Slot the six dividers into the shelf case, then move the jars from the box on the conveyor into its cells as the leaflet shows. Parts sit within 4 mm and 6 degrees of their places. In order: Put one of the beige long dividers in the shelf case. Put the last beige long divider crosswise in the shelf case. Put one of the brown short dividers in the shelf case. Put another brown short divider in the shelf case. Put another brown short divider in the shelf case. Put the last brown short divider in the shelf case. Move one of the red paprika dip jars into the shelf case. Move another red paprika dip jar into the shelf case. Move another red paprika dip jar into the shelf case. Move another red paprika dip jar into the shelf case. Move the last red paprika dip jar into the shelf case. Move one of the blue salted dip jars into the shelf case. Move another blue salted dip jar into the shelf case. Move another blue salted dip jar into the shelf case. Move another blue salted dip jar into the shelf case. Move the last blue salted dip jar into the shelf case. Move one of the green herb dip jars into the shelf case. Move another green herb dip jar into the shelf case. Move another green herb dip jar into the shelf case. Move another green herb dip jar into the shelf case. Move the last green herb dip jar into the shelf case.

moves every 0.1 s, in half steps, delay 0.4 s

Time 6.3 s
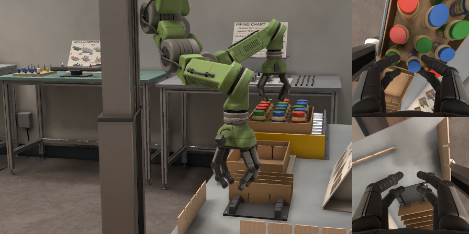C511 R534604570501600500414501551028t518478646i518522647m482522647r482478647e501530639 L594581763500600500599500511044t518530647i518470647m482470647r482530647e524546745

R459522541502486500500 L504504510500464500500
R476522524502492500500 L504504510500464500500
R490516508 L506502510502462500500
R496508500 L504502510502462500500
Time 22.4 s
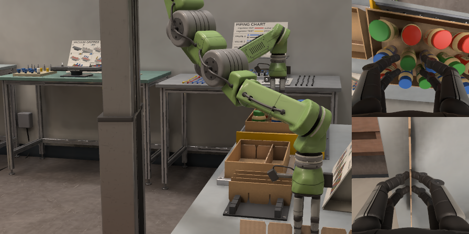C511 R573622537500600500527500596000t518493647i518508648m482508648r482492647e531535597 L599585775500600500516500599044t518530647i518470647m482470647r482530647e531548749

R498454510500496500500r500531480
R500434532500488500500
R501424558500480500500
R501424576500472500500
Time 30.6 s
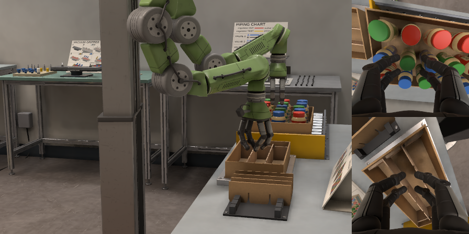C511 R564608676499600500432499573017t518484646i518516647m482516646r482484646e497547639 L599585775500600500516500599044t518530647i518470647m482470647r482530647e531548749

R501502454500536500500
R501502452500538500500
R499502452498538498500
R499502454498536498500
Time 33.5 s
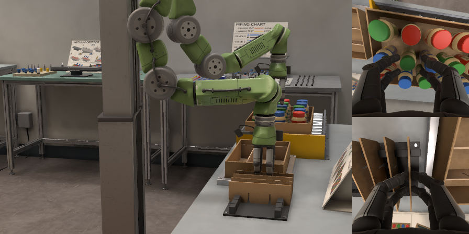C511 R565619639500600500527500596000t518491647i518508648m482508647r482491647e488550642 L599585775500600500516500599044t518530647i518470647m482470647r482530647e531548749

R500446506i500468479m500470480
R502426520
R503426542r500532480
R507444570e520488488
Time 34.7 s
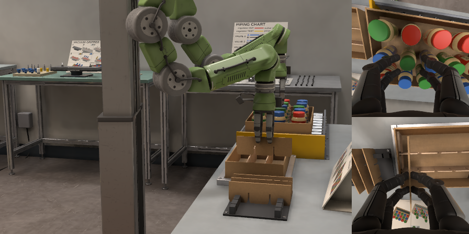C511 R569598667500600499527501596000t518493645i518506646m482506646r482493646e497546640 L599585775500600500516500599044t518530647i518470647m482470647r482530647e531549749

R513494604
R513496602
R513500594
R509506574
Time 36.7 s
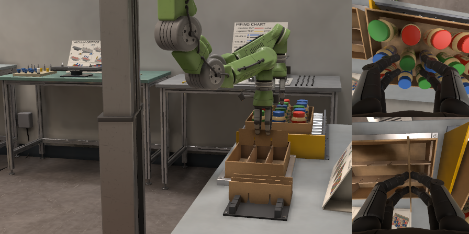C511 R576605716500600500527500596000t518493645i518506646m482506646r482493646e522546662 L599585775500600500516500599044t518530647i518470647m482470647r482530647e531549749

R498546498
R498538498
R498520498
R498504498
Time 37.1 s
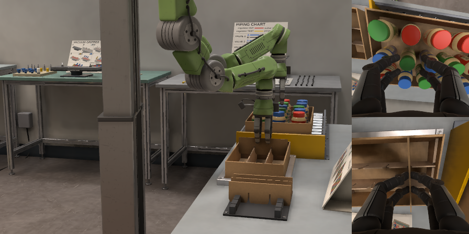C511 R576613716499600499528501596000t518493645i518506646m482506646r482493646e522547662 L599585775500600500516500599044t518530647i518470647m482470647r482530647e531549749

hold
hold
R498500498t500517491i500475486m500476486r500525486
Rt500506497i500491496m500491496r500509496
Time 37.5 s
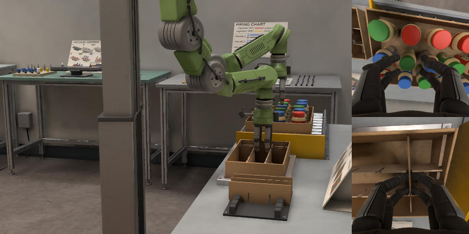C511 R577620716500600500528500596000t518493645i518506646m482506646r482493646e522548662 L599585775500600500516500599044t518530647i518470647m482470647r482530647e531549749

Rt500499500i500501500m500501500r500499500
Rt500499500i500501500m500501500r500499500
Rt500498500i500501500m500501500r500499500
R498496498t500498500i500502500m500501500r500498500
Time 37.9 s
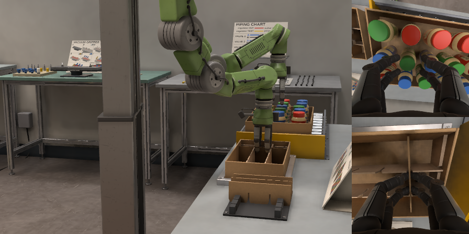C511 R576620716500600500528500596000t518493646i518506646m482506646r482493646e522548662 L599585775500600500516500599044t518530647i518470647m482470647r482530647e531549749

R498478498t500494500i500507500m500507500r500495500
R498456496t500490500i500512500m500512500r500490500
R500438480500498500500t500492500i500510500m500510500
R503434456
R507456424
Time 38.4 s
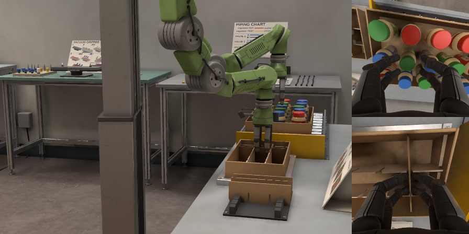C511 R576620716500600500528500596002t518490646i518508646m482508646r482490646e522548662 L599585775500600500516500599044t518530647i518470647m482470647r482530647e531549749

R509482400498498500500
R511496390498496500500
R511498388498496500500
R511498388
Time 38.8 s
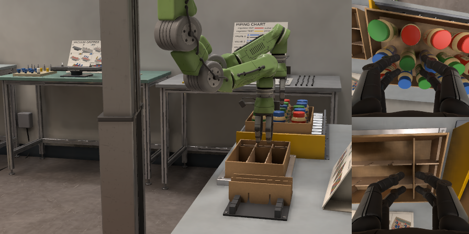C511 R577608712500600500527500596022t518481646i518519646m482519646r482481646e520548659 L599586775500600500516500599044t518530647i518470647m482470647r482530647e531549749

R511500388498496500500
R511498390
R511498388498498500500
R511498388498496500500
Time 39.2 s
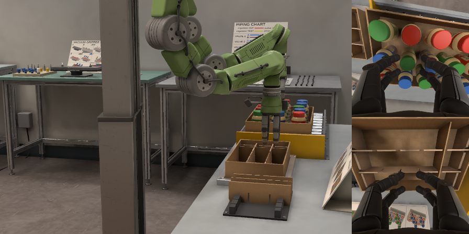C511 R579605689500600501525499597023t518480646i518520646m482520646r482480646e513549649 L599585775500600500516500599044t518530647i518470647m482470647r482530647e531549749

R511500388
R511500388498498500500
R511498388498496500500
R511498388
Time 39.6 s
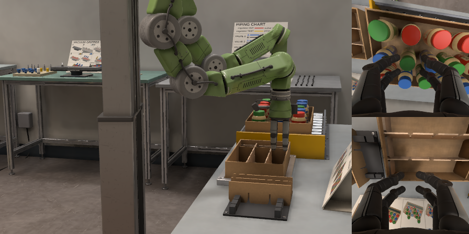C511 R582605665500600501523499597023t518480646i518520646m482520646r482480646e508549643 L599585775500600500516500599044t518530647i518470647m482470647r482530647e531549749

R511498388498498500500e522490488
R511498388498496500500e526488484
R511496390e530492480
R509498406496498500500e530494478
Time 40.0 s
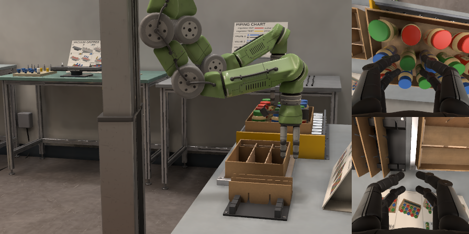C511 R585605641500600501520499598023t518480646i518520646m482520646r482480646e508548641 L599585775500600500516500599044t518530647i518470647m482470647r482530647e531549749

R507498424e526494480
R505498450498498500500e518496486
R500498472e510498492
Re504500496
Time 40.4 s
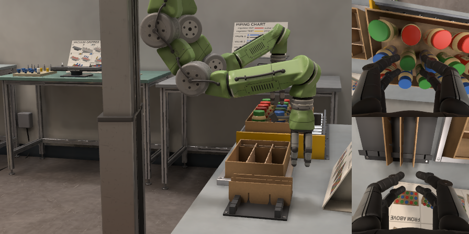C511 R588604618500600501518499598023t518480646i518520646m482520646r482480646e514547637 L599585775500600500517500599044t518530647i518470647m482470647r482530647e531548749

hold
hold
hold
hold
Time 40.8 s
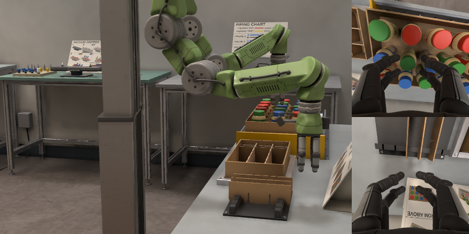C511 R589604606500600501516499599023t518480646i518520646m482520646r482480646e518546634 L599585775500600500516500599044t518530647i518470647m482470647r482530647e531548749

B496507497
B489520491
R496496504 B482533486
L492500514498500498500 B477542482
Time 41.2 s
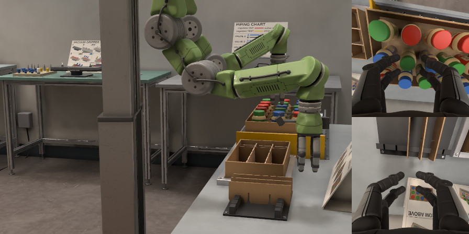C511 R589604606500600500516500599023t518480646i518520646m482520646r482480646e518546634 L599585775500600500516500599044t518530647i518470647m482470647r482530647e531548749

B474548479
B474549479
B476546480
B479539483
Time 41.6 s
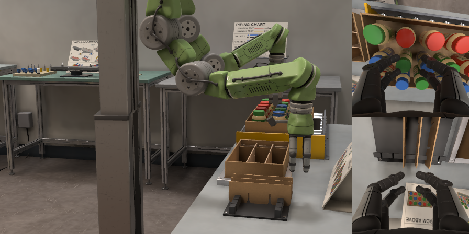C511 R582605611500600501519499598023t518480646i518520646m482520646r482480646e512546642 L597585780499600501520499598044t518530647i518470647m482470647r482530647e529548756

B485528488
B493514494
hold
hold
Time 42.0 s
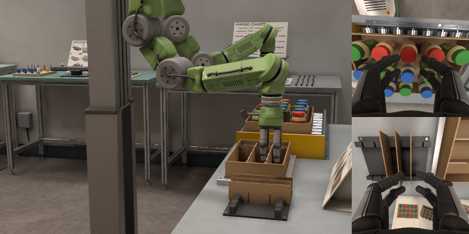C511 R566603629500600500526500597023t518480646i518520646m482520646r482480646e500546661 L592585797500600499526501597044t518530647i518470647m482470647r482530647e523548775

hold
hold
hold
hold
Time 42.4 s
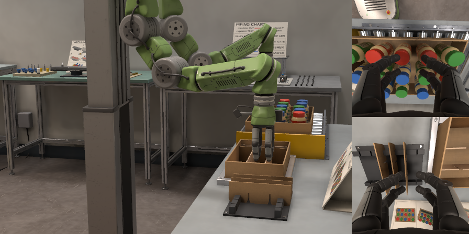C511 R563604633500600500527500596023t518480646i518520646m482520646r482480646e496546669 L592585800500600500527500596044t518530647i518470647m482470647r482530647e521548782

hold
hold
hold
R498502496t500499500
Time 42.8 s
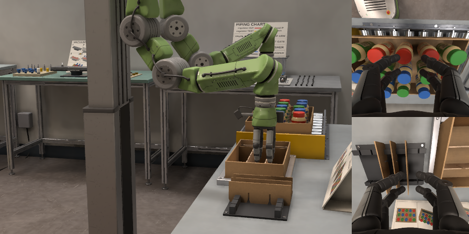C511 R564604632500600500527500596023t518480646i518520646m482520646r482480646e496546669 L592585799500600500527500596044t518530647i518470647m482470647r482530647e521548781

R494512492t500501500
R492524488t500505499i500492498m500492498r500508498
R492528490t500501500i500498500m500499500r500502500
R494526492t500501500i500496499m500496499r500504499
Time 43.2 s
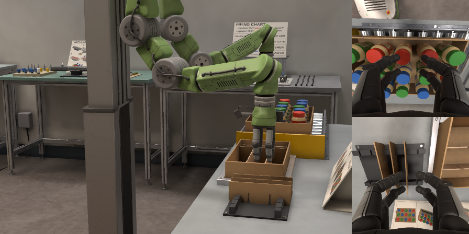C511 R564604632500600500527500596023t518480646i518520646m482520646r482480646e496546669 L592585800500600500527500596044t518530647i518470647m482470647r482530647e522548782

R496522496t500509497i500487495m500487495r500513495
R498512498t500499500i500499500m500500501r500500501
R498504500t500505499i500492498m500493498r500507498
R498500500t500496502i500508503m500507503r500493503
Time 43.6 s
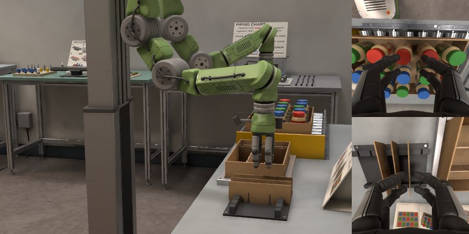C511 R563609630500600500527500596017t518483646i518516646m482516646r482484646e496547668 L592585800500600500527500596044t518530647i518470647m482470647r482530647e521548782

Rt500498502
hold
Ri500503501r500497501
hold
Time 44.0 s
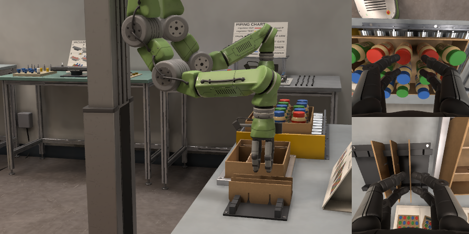C511 R562612630500600500527500596007t518486645i518509644m482510644r482490644e496547668 L592585799500600500527500596044t518530647i518470647m482470647r482530647e521548782

R498500500
R498502502
hold
hold
hold
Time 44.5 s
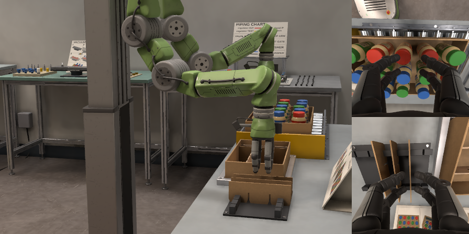C511 R562612630500600500527500596017t518483647i518517646m482516646r482484646e496547668 L592585800500600500527500596044t518530647i518470647m482470647r482530647e521548782

R500512500t500506500i500495500m500496500r500505500
R500528500
R498532500t500506500i500495500m500496500r500505500
R498528500t500506500i500495500m500496500r500505500
R498514500t500505500i500495500m500496500r500505500
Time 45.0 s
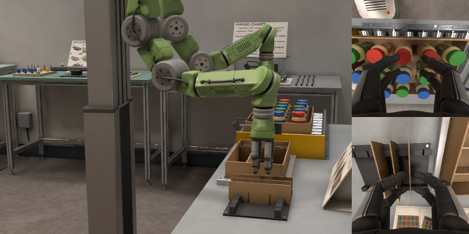C511 R562612630500600500527500596017t518483647i518517646m482516646r482484646e495547668 L592585800500600500527500596044t518530647i518470647m482470647r482530647e521548782

R498504500t500505500i500495500m500496500r500505500
Rt500501500i500499500m500495500r500505500
Rt500505498i500494498m500495498r500506498
Rt500514493i500480490m500482491r500518490
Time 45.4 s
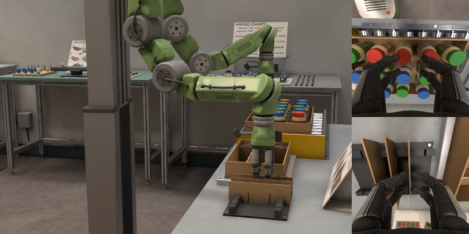C511 R563618630500600500527500596004t518491647i518511647m482512646r482489647e496548668 L592585800500600500527500596044t518530647i518470647m482470647r482530647e521548782

Rt500522487i500469481m500471482r500529481
R498496500t500524485i500466478m500467479r500532478
R498476500m500468479r500531479
R498454504i500467478
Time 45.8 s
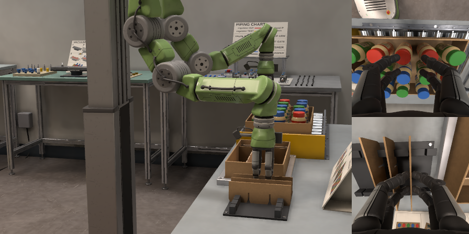C511 R563619630500600500527500596000t518493647i518509647m482509647r482493647e496548668 L592585800500600500527500596044t518530647i518470647m482470647r482530647e521548782

R502432520
R503424542
R509438570
R513462594
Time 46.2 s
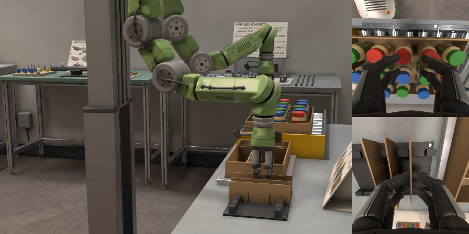C511 R563617630500600500527500596000t519495646i518508646m482508646r482495646e496548668 L592585799500600500527500596044t518530647i518470647m482470647r482530647e521548782

R513478606
R513482608
R513486610
R515488608
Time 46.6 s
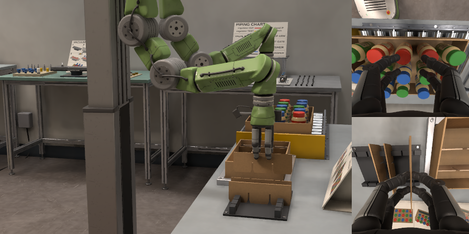C511 R564603639500600500527500596000t519495646i518508646m482507646r482495646e494546671 L592585800500600500527500596044t518530647i518470647m482470647r482530647e521548782

R513492608
R513494610
R515494610
R513494606
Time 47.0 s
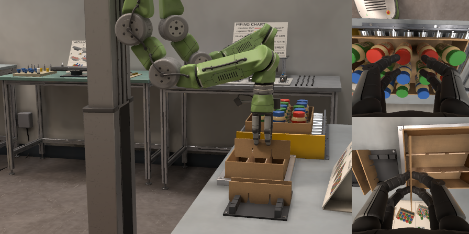C511 R567599662500600499527501596000t519495646i518508646m482507646r482495646e492546676 L592585800500600500527500596044t518530647i518470647m482470647r482530647e522548782

R511500592
R507508572
R505512544
R500514518
